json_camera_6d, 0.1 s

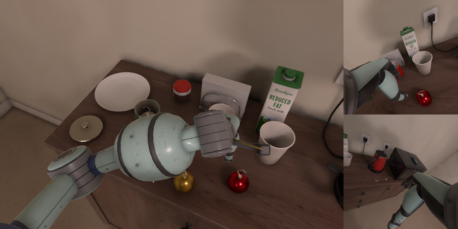R 204 272 160, 2 64 77, 95 -26 19, 96, tips 15 -12 123, 21 106 124, 4 106 125, -13 107 122. L 140 82 639, 18 66 73, -22 75 -62, 22, tips 15 -21 124, 15 -72 125, 6 -43 74, -10 -40 66. Camera 1561, -2 -64 -77
{"right": {"position": [0.204, 0.272, 0.160], "rotation": [-0.325, -0.719, 0.614, 0.945, -0.263, 0.193], "gripper": 0.096, "thumb": [0.015, -0.012, 0.123], "index": [0.021, 0.106, 0.124], "middle": [0.004, 0.106, 0.125], "ring": [-0.013, 0.107, 0.122]}, "left": {"position": [0.140, 0.082, 0.639], "rotation": [0.958, 0.049, -0.282, -0.222, 0.751, -0.622], "gripper": 0.022, "thumb": [0.015, -0.021, 0.124], "index": [0.015, -0.072, 0.125], "middle": [0.006, -0.043, 0.074], "ring": [-0.010, -0.040, 0.066]}}

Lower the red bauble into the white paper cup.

{"right": {"position": [0.203, 0.272, 0.160], "rotation": [-0.326, -0.720, 0.613, 0.945, -0.263, 0.193], "gripper": 0.096, "thumb": [0.015, -0.012, 0.123], "index": [0.021, 0.106, 0.124], "middle": [0.004, 0.106, 0.125], "ring": [-0.013, 0.107, 0.122]}, "left": {"position": [0.164, 0.107, 0.640], "rotation": [0.952, 0.056, -0.301, -0.239, 0.751, -0.615], "gripper": 0.021, "thumb": [0.016, -0.022, 0.124], "index": [0.016, -0.072, 0.126], "middle": [0.006, -0.044, 0.074], "ring": [-0.010, -0.040, 0.066]}}
